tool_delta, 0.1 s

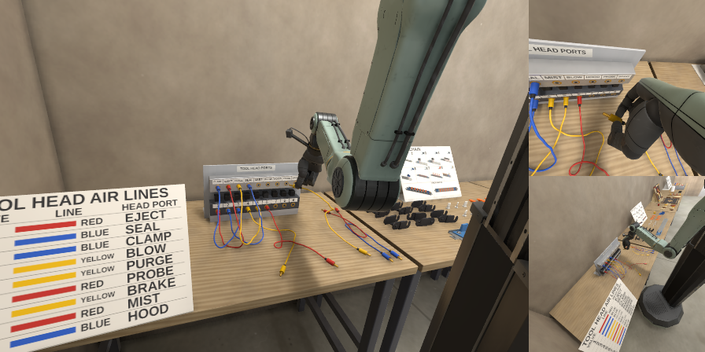R 142 324 811, -28 93 -23, 29 31 90, 1, tips 22 42 128, 25 69 130, 8 54 76, -13 51 68. Base. Camera 491, 2 32 95, 100 -6 0

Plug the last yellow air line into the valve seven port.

R519501488500503514500t501505498i500496498m500499501r500499501 B500500500
